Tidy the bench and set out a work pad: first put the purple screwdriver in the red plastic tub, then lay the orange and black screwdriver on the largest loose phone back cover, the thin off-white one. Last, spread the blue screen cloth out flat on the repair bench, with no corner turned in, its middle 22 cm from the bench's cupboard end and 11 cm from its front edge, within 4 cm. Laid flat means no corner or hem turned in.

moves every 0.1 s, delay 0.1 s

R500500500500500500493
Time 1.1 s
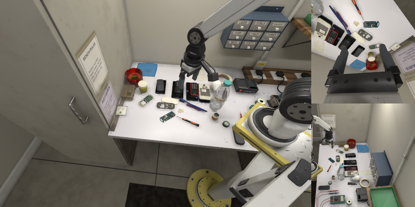C552 R534602354500600500422500437068

R503506500500499500500
R508514500500497500482
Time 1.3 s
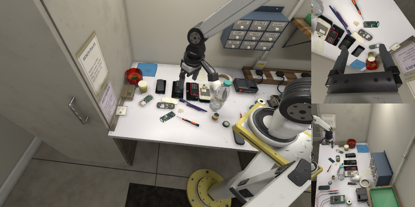C552 R534603354500600500422500437061

R515526500500494501500
R521537500500492501490
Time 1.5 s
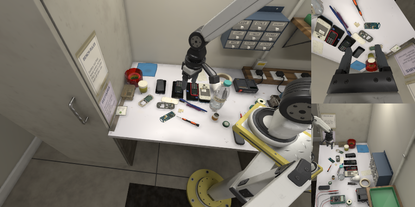C552 R537608354499600500425500434049

R526543501500491500500
R528545502500491500492
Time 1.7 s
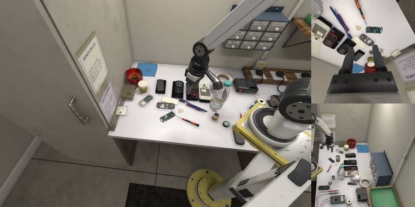C552 R543618354499600500430499429039

R530545502499492501500
R531544503499492500495
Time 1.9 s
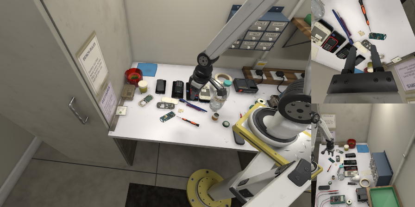C552 R549627354499600499434498425031

R531544505501493500500
R532543506502494499497
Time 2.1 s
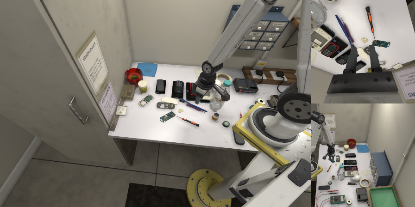C552 R556637355499600499438499421026

R531540507502494499500
R528535507502494498500
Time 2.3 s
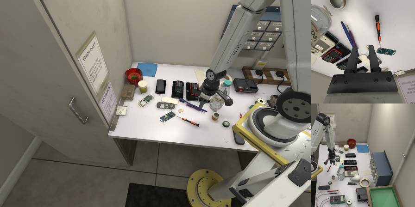C552 R563646357500600501442500419023

R525531507503495498500
R521525506503496497500
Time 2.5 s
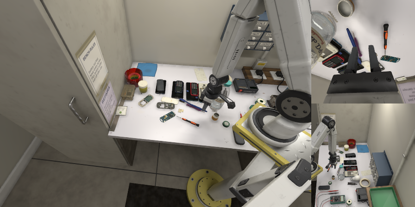C552 R568653359501600503445502417023

R515517503502497498500
R507508502
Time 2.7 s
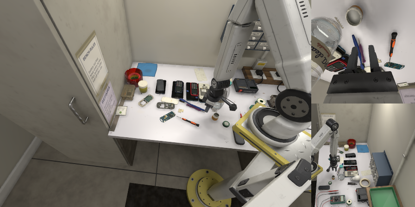C552 R571657359502600504447505415023

hold
R500500500
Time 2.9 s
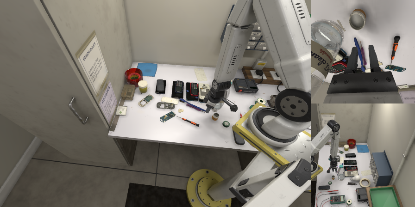C552 R572657360502600504447505415023

R500500500500500499500
hold
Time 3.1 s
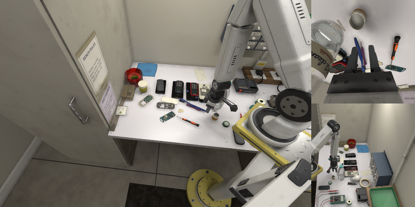C552 R572657359503600504447505415023

hold
hold
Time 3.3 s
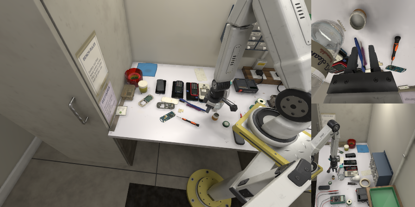C552 R572657360503600504447505415023

R502507499500500500495
R504515499500499500491
R505520499
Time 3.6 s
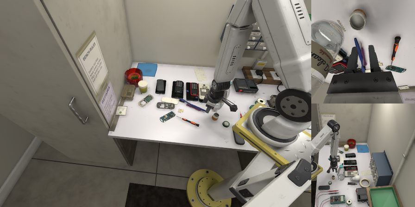C552 R573659359503600504448505415014

R505522499
R503521500
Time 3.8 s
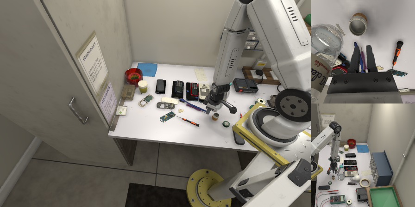C552 R574664359503600504448505415014

R501517501
R499509503
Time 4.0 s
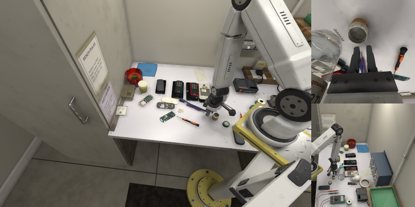C552 R574668359503600504448505415014

R498503505
R494500507
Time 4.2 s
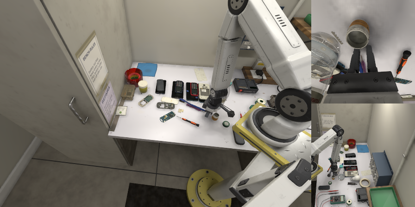C552 R574670360503600504448505415014

R491500507
R490500506
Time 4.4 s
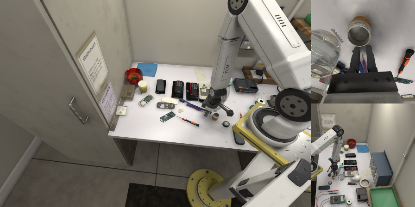C552 R572670362503600504448505415014

R492500505
R495500503
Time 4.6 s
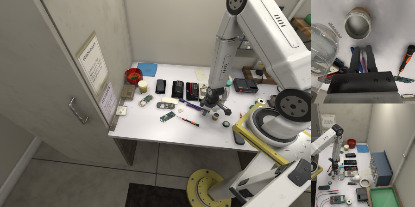C552 R570670363503600504448505415014

R497500502
hold
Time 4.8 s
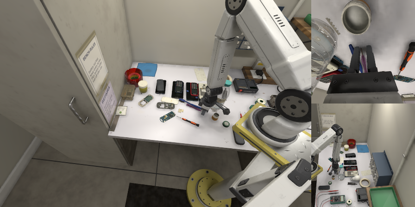C552 R570670363503600504448505415014

hold
R500500500500500500486
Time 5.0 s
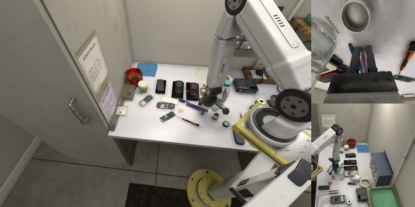C552 R569670363503600504448505415014

hold
hold
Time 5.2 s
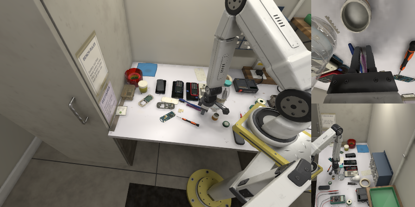C552 R569670363503600504448505415002

hold
hold
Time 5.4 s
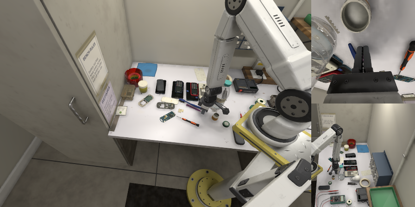C552 R569670363503600504448505415001

hold
R498489501501499501500
R494478503502498502500
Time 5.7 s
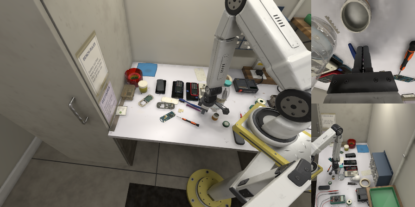C552 R569669364503600504448505415001

R487467507504495503500
R481461511505490504500
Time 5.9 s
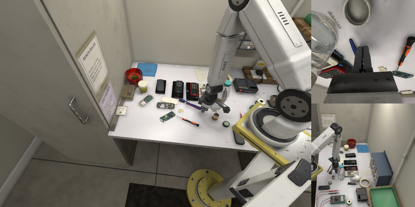C552 R567663365501600506450506414001

R473460517505483504500
R467464523505478504500
